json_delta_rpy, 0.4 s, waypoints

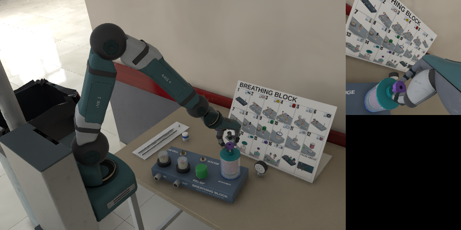R 474 -230 194, 0 -1 -100, 86 -51 0, 15, tips 15 25 124, 15 67 125, 7 45 63. Base. Camera -354 -816 996, 58 61 -54, 66 -74 -12

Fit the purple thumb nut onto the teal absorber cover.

{"arm": {"position": {"x": 0.4, "y": -0.4, "z": -3.8}, "rotation": {"roll": -0.1, "pitch": 0.0, "yaw": -0.1}, "grip": 0.00, "thumb": {"thumb_x": 0.7, "thumb_y": 7.5, "thumb_z": -1.4}, "index": {"index_x": 1.6, "index_y": -6.8, "index_z": -1.2}, "middle": {"middle_x": 0.0, "middle_y": 0.1, "middle_z": 0.1}}}
